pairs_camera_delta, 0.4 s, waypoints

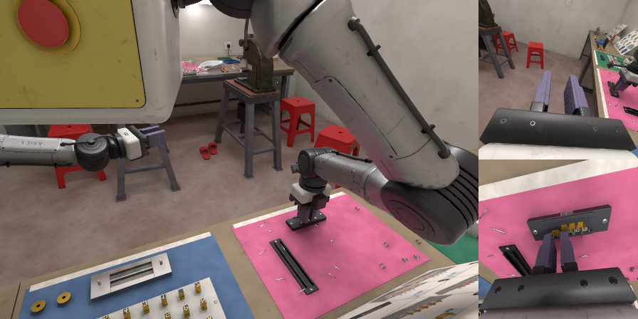R 188 156 755, -3 86 51, 91 -19 38, 10. L -230 -69 761, 77 -30 56, 64 41 -65, 24. Base. Camera 554, 3 -86 -51

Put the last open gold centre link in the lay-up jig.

R: position x=+0 y=+3 z=+1 rotation rx=+0.1 ry=+0.0 rz=-0.1 grip=-1 | L: position x=+0 y=+0 z=+0 | base forward=+0 left=+0 turn_left=+0.0
